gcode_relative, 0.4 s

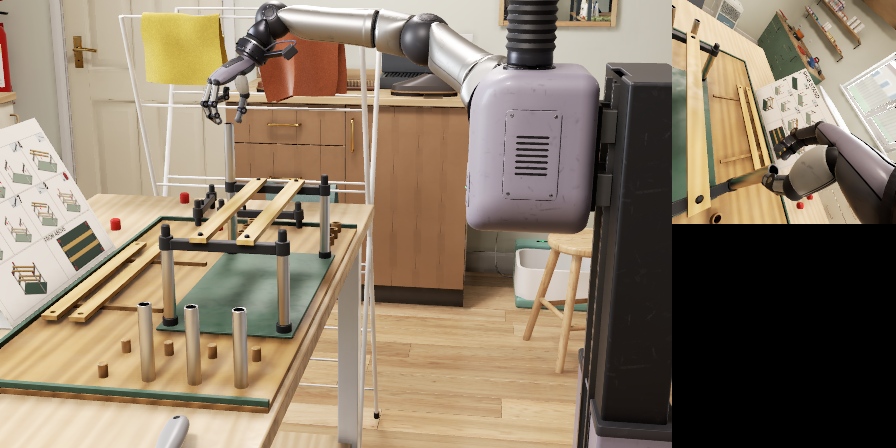R 574 -377 281, 1 3 -100, 82 57 3, 28, tips 12 19 104, 21 59 105, 5 59 105, -9 35 50. Base. Camera 114 1261 556, 15 -95 -27, -99 -16 0

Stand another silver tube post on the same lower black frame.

G91 G1 X-5.3 Y87.6 Z-9.1 A0.0 B0.0 C0.0 S27.9
M100 (thumb) 0.4 1.2 0.7
M100 (ring) 0.2 0.0 2.1
